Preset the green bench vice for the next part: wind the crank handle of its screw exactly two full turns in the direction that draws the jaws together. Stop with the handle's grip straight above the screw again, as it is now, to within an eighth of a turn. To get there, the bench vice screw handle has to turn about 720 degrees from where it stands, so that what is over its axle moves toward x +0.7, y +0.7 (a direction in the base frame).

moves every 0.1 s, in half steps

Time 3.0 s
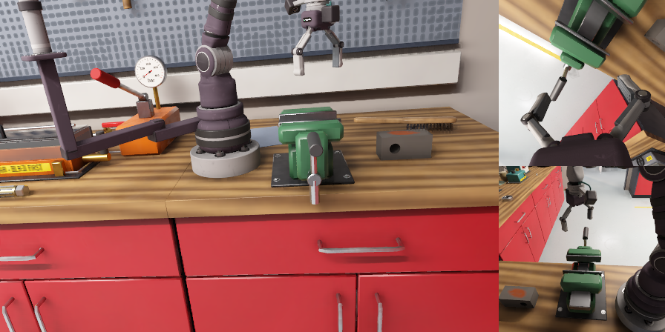C522 R530525420500600500577500564092e494476451

R500500500500500500460
R497504495497488499460
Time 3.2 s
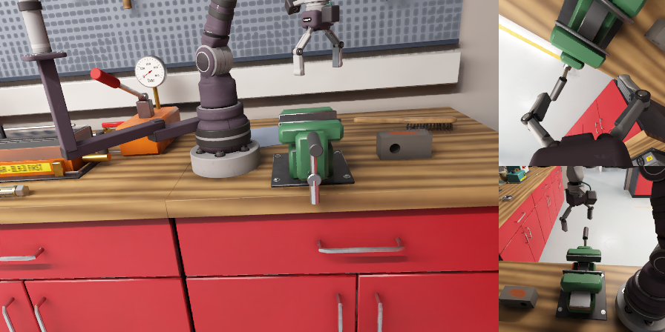C522 R530525420500600500577500564090e494476451

R494508487492470497460
R491514476487446495460
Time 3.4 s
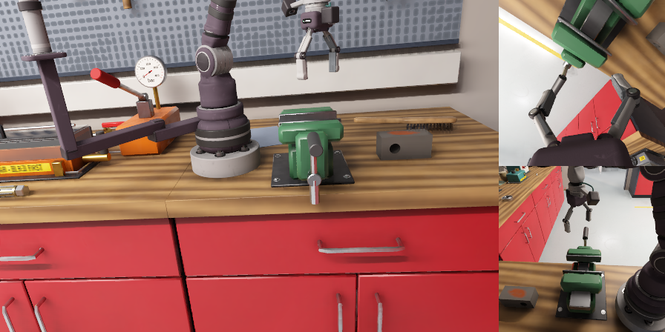C522 R529525419501600499573501568080e494475451

R485520465480420494466
R480526454474398492500
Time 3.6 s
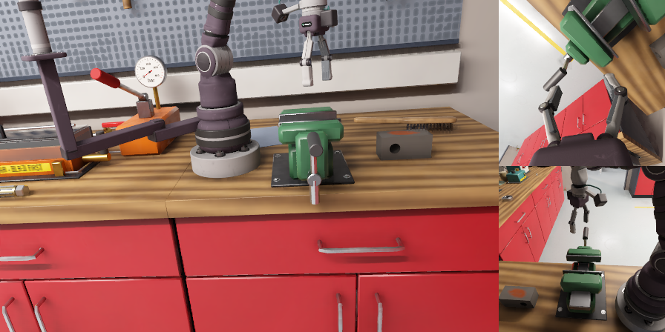C522 R528527416504600493554504584058e493475452

R478530449469384490500
R478532444466374489500
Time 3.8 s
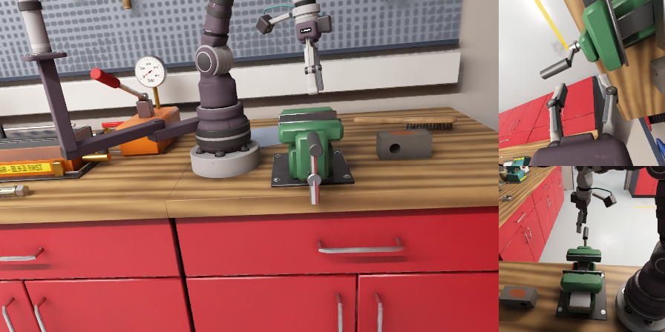C522 R526530411510599487524510596046e492474453

R477534442466370489500
R477534442464368490500
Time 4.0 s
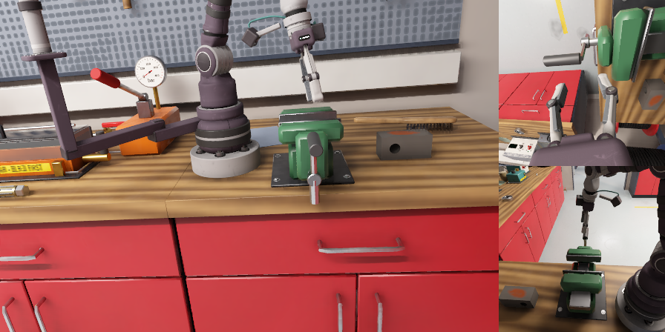C522 R524533407519597483489519598046e490474453

R475534443464368490500
R475534443464368489500
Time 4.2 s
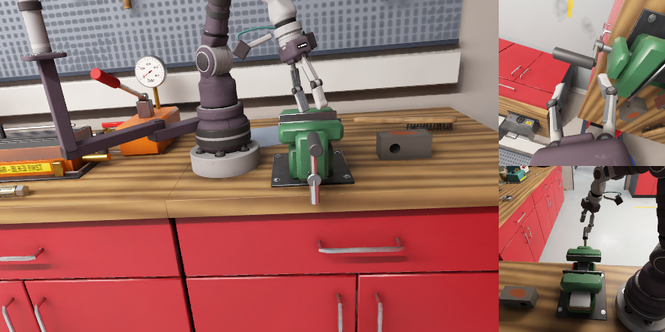C522 R523536402527595482456529585046e490475451

R475534443464368489500
R477532447466376489500
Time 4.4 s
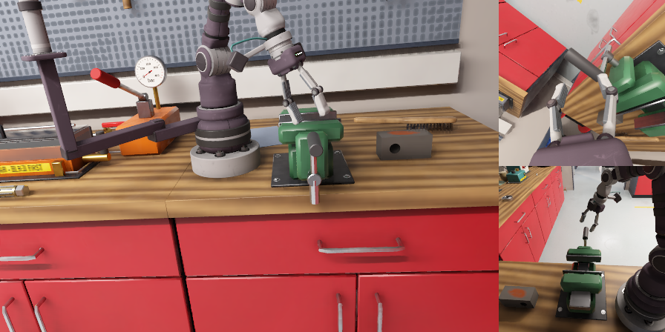C522 R521538399534593484436535568046e490476446

R482534453471388490500
R491540462476408491500
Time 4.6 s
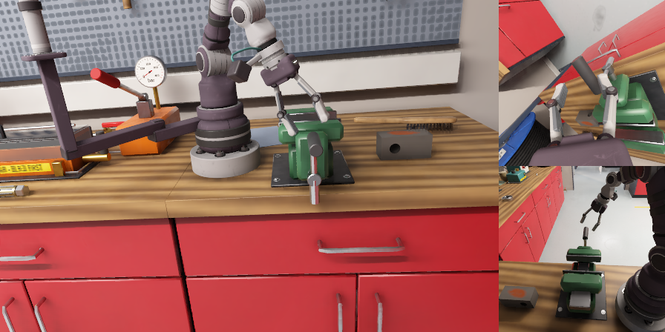C522 R519541394542590490417543535046e491480440

R501550471481430493500
R511552481487454495500
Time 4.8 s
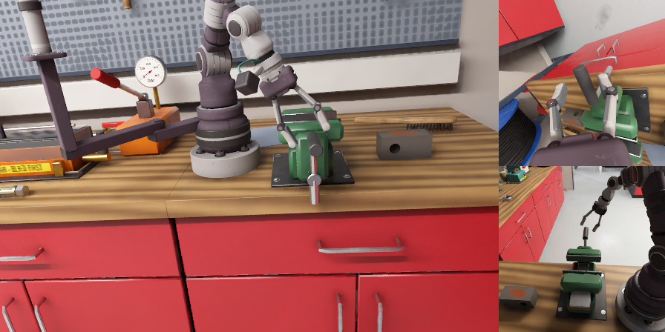C522 R519545391546589494413546516046e490484434

R516546488
R515534495
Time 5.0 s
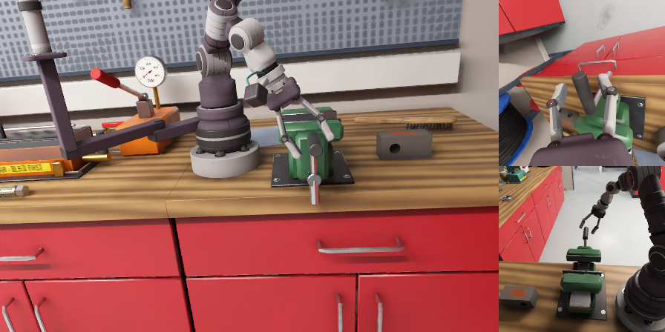C522 R520548391546588495412547510046e491486431

hold
hold
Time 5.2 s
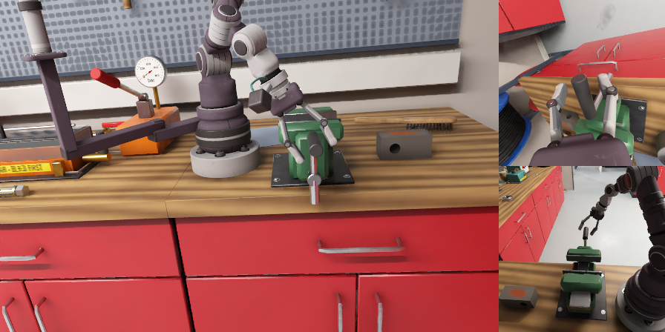C522 R521550391547588495412547509046e492488430

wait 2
R500500500500500500484
R499498503
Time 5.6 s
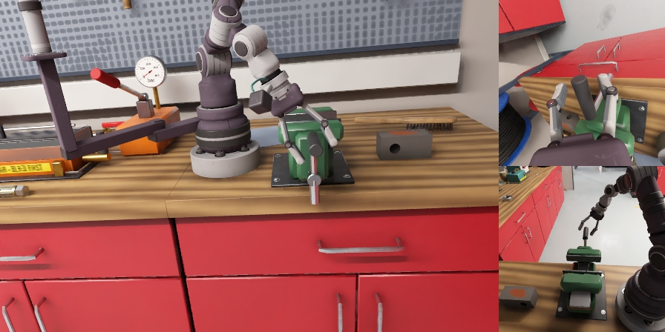C522 R522550391547588495412547509046e492488430

R500494504500500500460
R500494504500500500460
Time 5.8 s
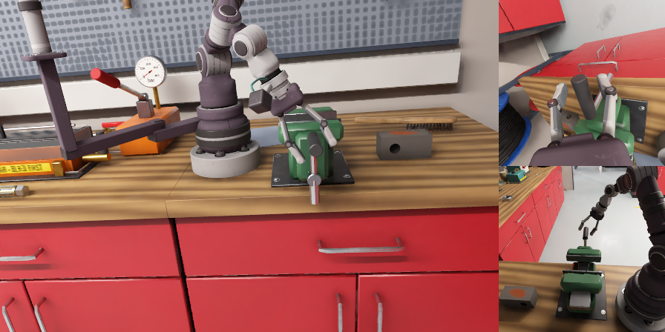C522 R522550391547588495412547509042e492487431

R499496503500500500460
R498498501500500500466
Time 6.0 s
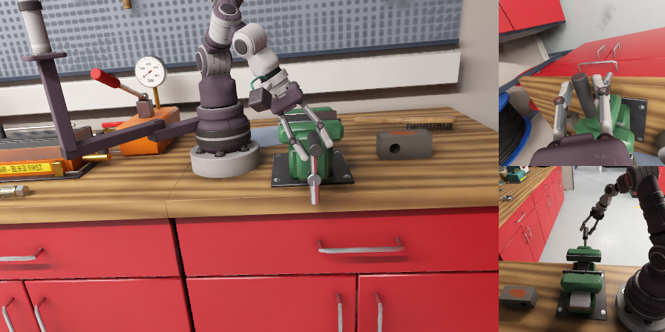C522 R522550391547588495412547509026e492487431

hold
hold
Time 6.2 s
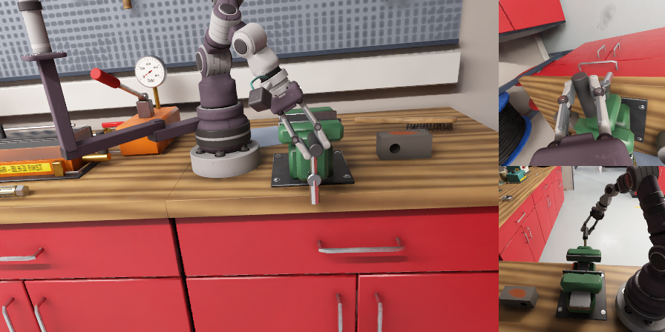C522 R522550391547588495412547509021e492487431

hold
hold
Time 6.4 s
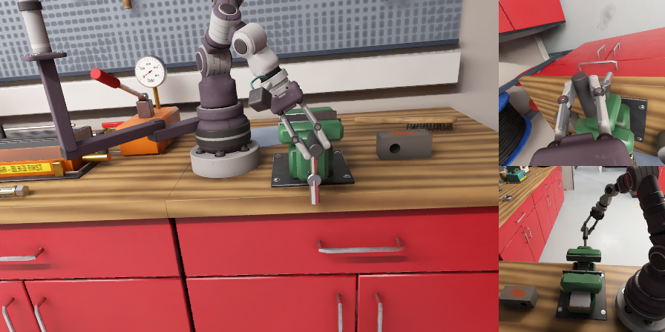C522 R522550391547588495412547509021e492487431

hold
hold
R532504498
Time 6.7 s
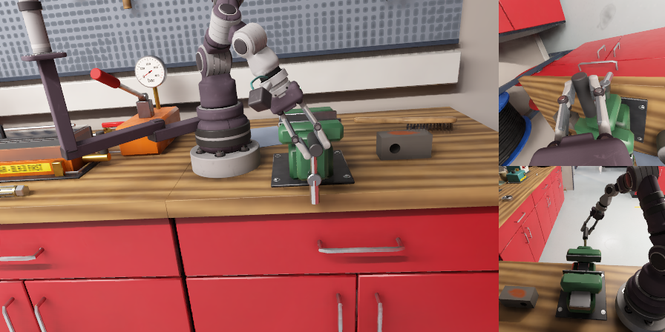C522 R522550391547588495412547509020e492487431

R564512496
R588532494
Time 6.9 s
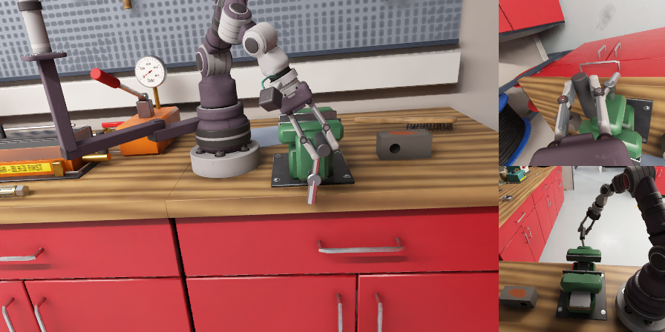C522 R527551391545589495411545509021e494488431

R592554494
R583574494
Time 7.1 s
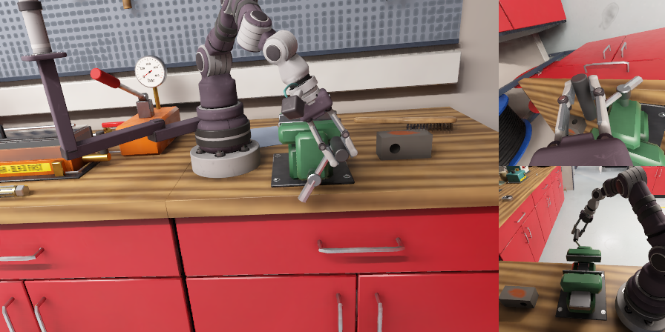C522 R534555390546589495412546508020e497491429

R571592495
R554608497
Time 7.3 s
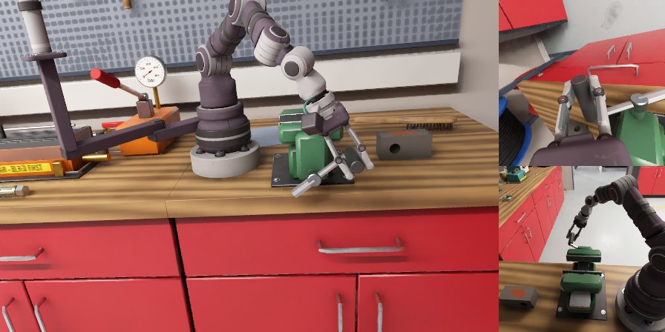C522 R540561389546589495412547508020e500496428

R534616497
R511618499
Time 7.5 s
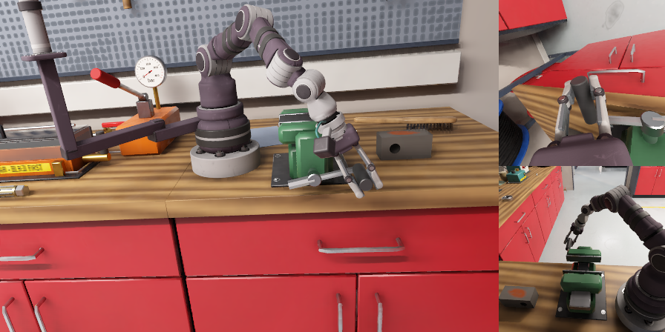C522 R543570389546589495412547508020e502503426

R489616501
R464606504
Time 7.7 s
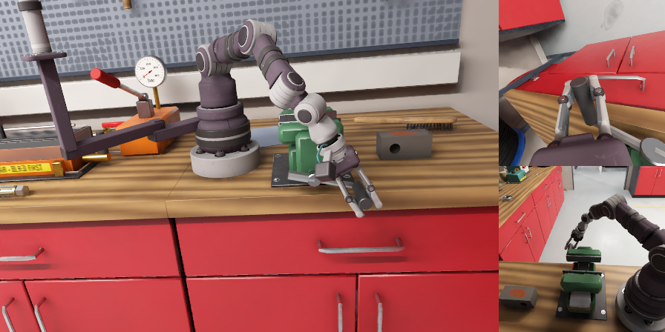C522 R542580389547588495412547508020e503509424

R444598504
R424580507
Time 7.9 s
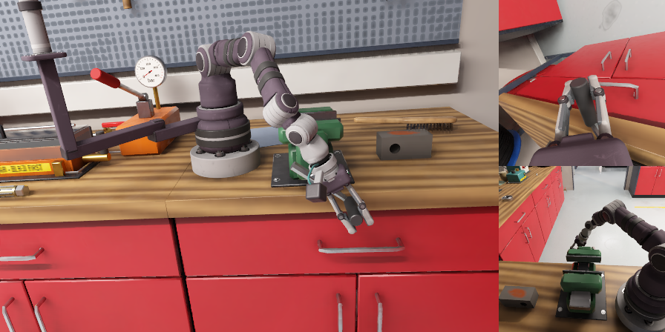C522 R538587390547588495412547508020e502514422

R409564508
R398540509
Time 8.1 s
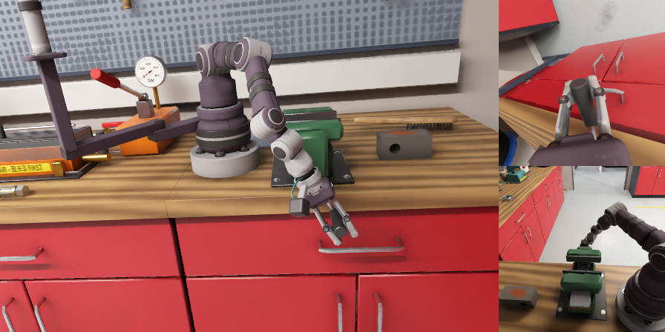C522 R533591390547588495412547508020e500516421

R394518510
R394492510
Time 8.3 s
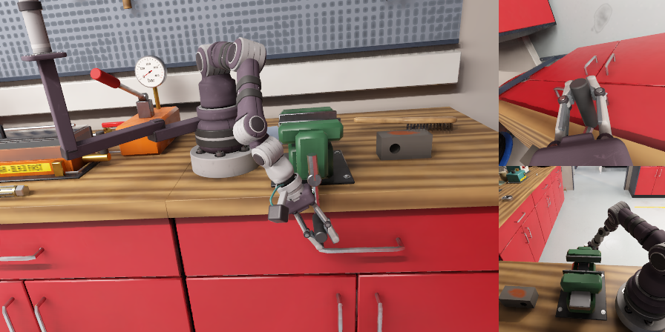C522 R523594391546588495412547508020e498516420

R398468509
R407442509
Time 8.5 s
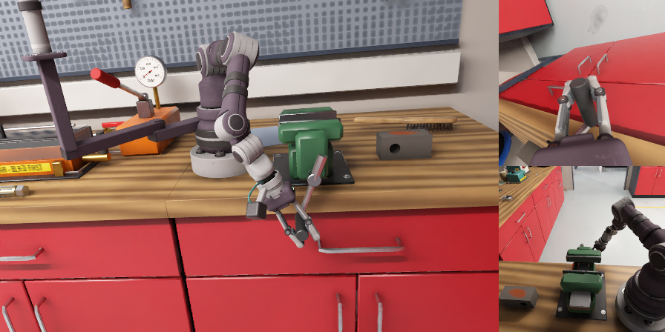C522 R517592392546589495412546508020e495514419

R418422508
R432406506
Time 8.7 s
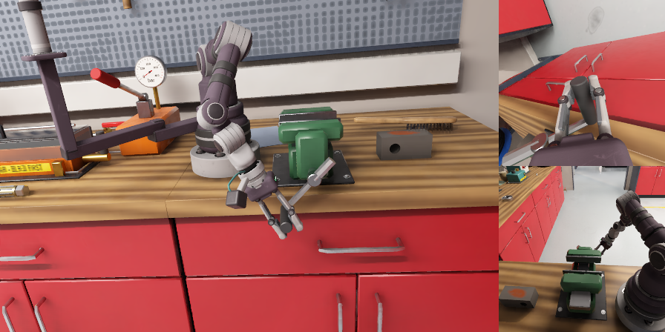C522 R508585393546589495412546508021e492509419

R447392505
R468384502
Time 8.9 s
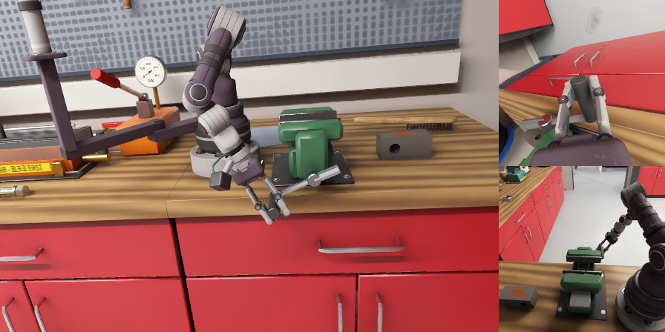C522 R503577393546589495412546509021e490503420

R487382502
R511386499
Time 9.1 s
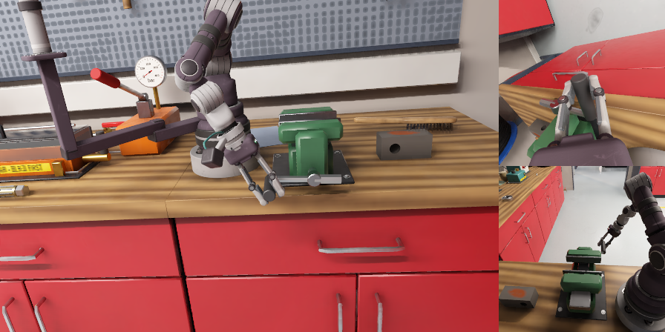C522 R503568393546589495412546509021e489496423

R531394496
R555404494
